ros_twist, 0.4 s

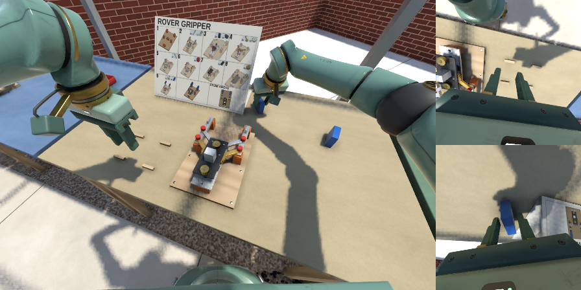R 710 -188 41, 34 5 -94, -15 99 0, 37. L 420 207 151, 0 0 -100, 38 93 0, 33. Base. Camera 184 -2 430, 62 -1 -78, -2 -100 0

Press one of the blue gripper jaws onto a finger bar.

right_twist: {linear: {x: 0.000, y: 0.000, z: -0.014}, angular: {x: 0.02, y: 0.00, z: 0.00}}
right_gripper: {position: 0.037}
left_twist: {linear: {x: 0.000, y: 0.000, z: 0.000}, angular: {x: 0.00, y: 0.00, z: 0.00}}
left_gripper: {position: 0.033}
cmd_vel: {linear: {x: 0.000, y: 0.000}, angular: {z: 0.000}}
